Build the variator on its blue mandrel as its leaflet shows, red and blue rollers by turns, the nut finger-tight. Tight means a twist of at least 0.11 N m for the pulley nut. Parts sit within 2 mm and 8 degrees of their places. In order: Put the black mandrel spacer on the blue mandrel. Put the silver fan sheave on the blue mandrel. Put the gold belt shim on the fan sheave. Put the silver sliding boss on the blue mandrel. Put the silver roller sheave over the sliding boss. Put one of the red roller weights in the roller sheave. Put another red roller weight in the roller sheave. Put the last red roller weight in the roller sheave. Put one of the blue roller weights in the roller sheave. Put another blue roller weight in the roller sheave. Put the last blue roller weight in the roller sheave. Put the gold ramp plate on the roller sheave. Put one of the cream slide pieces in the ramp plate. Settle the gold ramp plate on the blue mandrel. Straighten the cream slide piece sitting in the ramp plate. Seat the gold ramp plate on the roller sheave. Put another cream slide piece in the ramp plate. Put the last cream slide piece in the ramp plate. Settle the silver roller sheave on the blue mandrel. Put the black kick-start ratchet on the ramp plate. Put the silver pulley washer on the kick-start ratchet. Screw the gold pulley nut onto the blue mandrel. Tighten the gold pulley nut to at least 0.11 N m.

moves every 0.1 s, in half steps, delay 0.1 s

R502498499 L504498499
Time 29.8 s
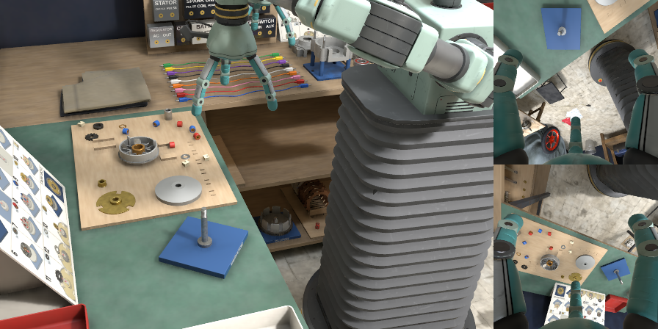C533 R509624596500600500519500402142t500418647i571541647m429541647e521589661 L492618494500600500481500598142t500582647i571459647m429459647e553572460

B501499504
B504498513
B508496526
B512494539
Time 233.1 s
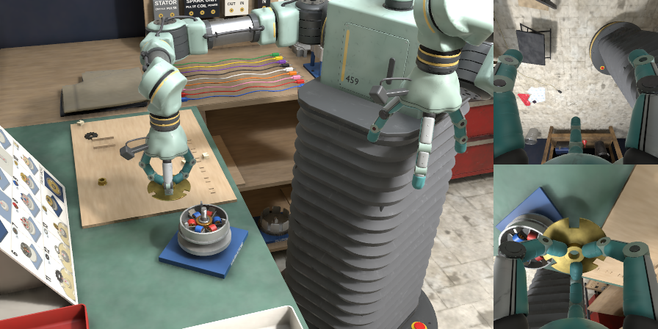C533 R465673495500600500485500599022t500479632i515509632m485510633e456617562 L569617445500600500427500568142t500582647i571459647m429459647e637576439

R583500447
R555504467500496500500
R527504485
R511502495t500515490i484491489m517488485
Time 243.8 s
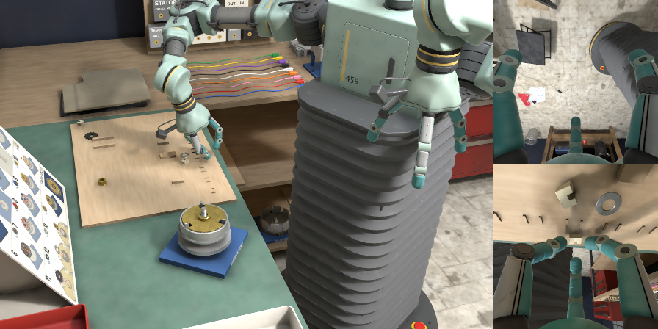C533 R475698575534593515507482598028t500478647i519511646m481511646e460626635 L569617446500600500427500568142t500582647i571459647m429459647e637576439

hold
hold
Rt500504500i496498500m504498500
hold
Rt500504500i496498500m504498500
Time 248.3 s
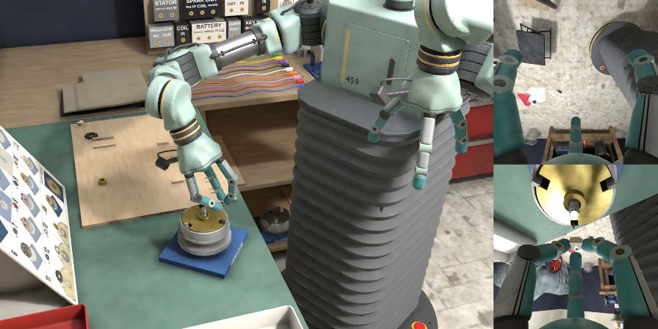C533 R489671481544589484569478569013t500484646i514509647m491505644e460633559 L569617445500600500427500568142t500582647i571459647m429459647e637576439

R500518500
hold
hold
hold
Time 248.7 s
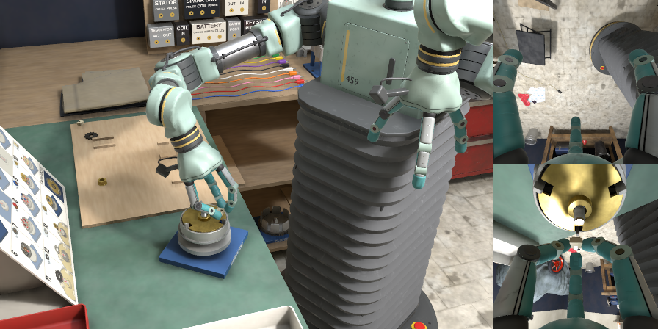C533 R489674480543589484570479568014t500484647i515509647m490506645e460635559 L569617445500600500427500568142t500582647i571459647m429459647e637576439

hold
hold
hold
R500498506
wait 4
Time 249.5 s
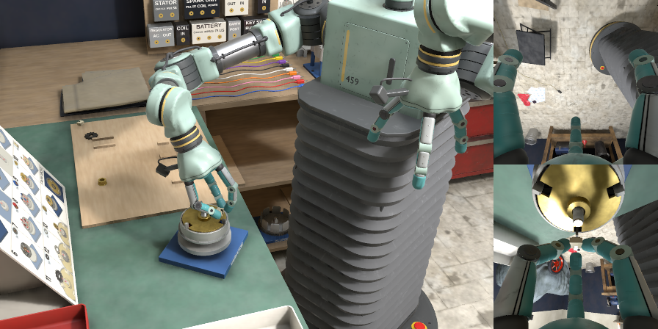C533 R488674481543589484570479568014t500484647i515509647m490506645e460635560 L569617445500600500427500568142t500582647i571459647m429459647e637576439

R501498502502500499500
R503500503
R503504503
R503506503
R501506502
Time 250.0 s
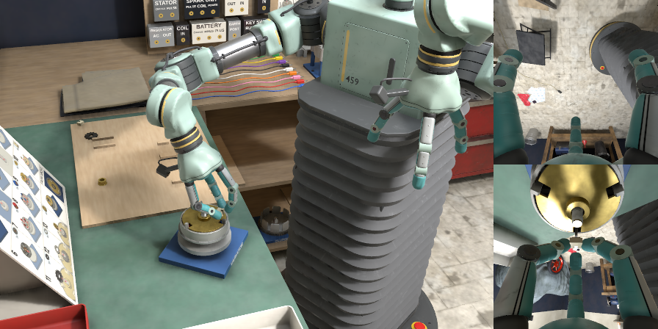C533 R489675481543589484570478568014t500484647i515509647m490506645e460635560 L569617445500600500427500568142t500582647i571459647m429459647e637576439

R501504502
hold
hold
hold
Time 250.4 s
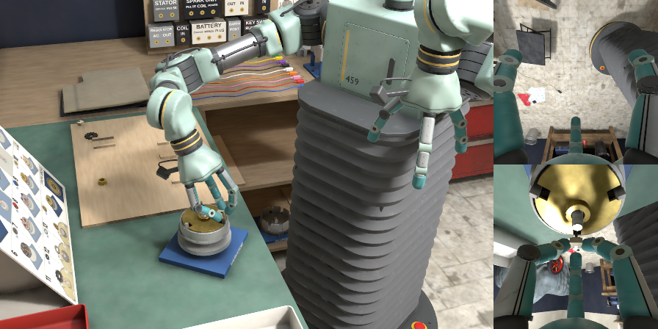C533 R489676481543589484570478568014t500484647i515509647m490506645e460636559 L569617445500600500427500568142t500582647i571459647m429459647e637576439

R501498504
R501500504
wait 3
R501500502
R501502502
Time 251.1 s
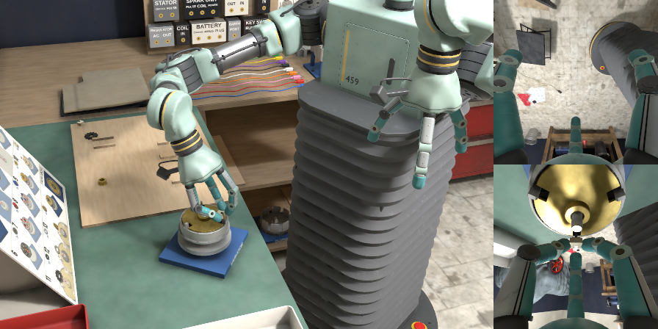C533 R489676481543589484570478568014t500484647i515509647m490506645e460636560 L569617445500600500427500568142t500582647i571459647m429459647e637576439

R501504502
R501504504
R501504504
hold
